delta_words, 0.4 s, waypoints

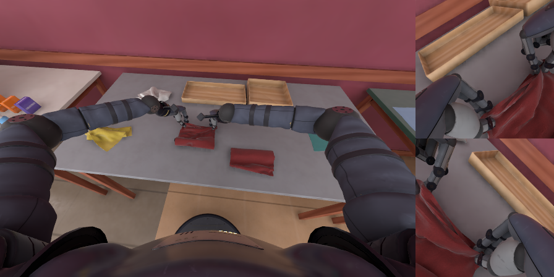R 29 561 479, -7 100 -1, -20 -1 98, 0, tips 15 39 125, 25 50 126, 6 52 126, -10 43 56, -22 42 51. L -118 548 489, 27 96 -13, -41 0 -91, 0, tips 15 -36 125, 24 -49 125, 8 -49 126, -10 -43 56, -22 -42 51. Base. Head 0 54. Camera 584, 0 81 58, 100 0 0

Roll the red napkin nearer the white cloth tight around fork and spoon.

R down 4 away 2t501514495i497493497m500494497r500500500l501499501 L down 2 away 2 tipnear 1 tipright 3t501485495i498506498m498508496r500501500l501501500
